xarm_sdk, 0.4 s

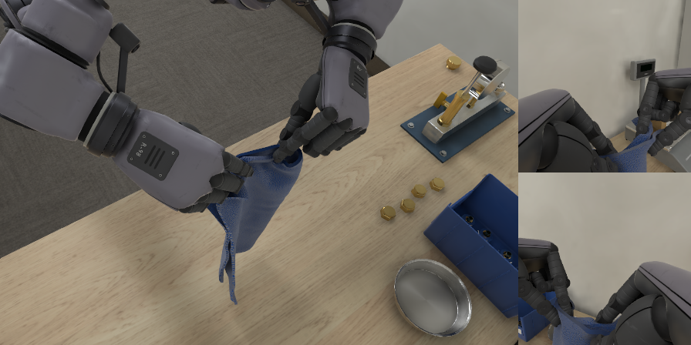R 673 -32 380, 2 64 -77, 93 27 24, 0, tips 14 37 125, 21 53 126, 5 45 62, -12 43 56, -28 40 51. L 671 34 382, 2 -64 -77, -93 26 -24, 0, tips 13 -40 126, 21 -53 126, 5 -45 63, -12 -43 56, -28 -40 51. Base. Camera 894 -172 757, -45 35 -82, 50 86 10
right.set_servo_cartesian([673.2, -32.0, 380.1, 162.7, -36.2, 116.5])
right.set_gripper_position(0)
right.move_thumb(14.1, 37.1, 124.7)
right.move_index(20.9, 52.9, 126.4)
right.move_middle(5.0, 44.7, 62.5)
right.move_ring(-11.7, 42.6, 55.9)
right.move_little(-27.7, 39.9, 50.6)
left.set_servo_cartesian([670.9, 33.8, 382.1, -162.5, -36.2, -116.1])
left.set_gripper_position(0)
left.move_thumb(13.3, -40.1, 125.5)
left.move_index(20.9, -52.8, 126.3)
left.move_middle(5.0, -44.8, 62.9)
left.move_ring(-11.8, -43.0, 55.9)
left.move_little(-27.7, -40.0, 50.9)
base.move(0.0, 0.0, 0.0)

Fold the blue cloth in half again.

right.set_servo_cartesian([673.3, -32.2, 388.7, 162.7, -36.3, 116.5])
right.move_thumb(16.2, 50.8, 120.1)
right.move_index(20.0, 38.0, 120.5)
right.move_middle(5.0, 44.7, 62.9)
right.move_ring(-11.5, 42.1, 56.2)
right.move_little(-27.3, 39.1, 51.3)
left.set_servo_cartesian([671.0, 33.7, 389.7, -162.5, -36.2, -116.1])
left.move_thumb(16.0, -56.7, 119.9)
left.move_index(19.2, -36.4, 120.2)
left.move_ring(-11.7, -43.1, 55.9)
left.move_little(-27.5, -40.0, 50.8)
base.move(0.0, -0.2, 0.0)
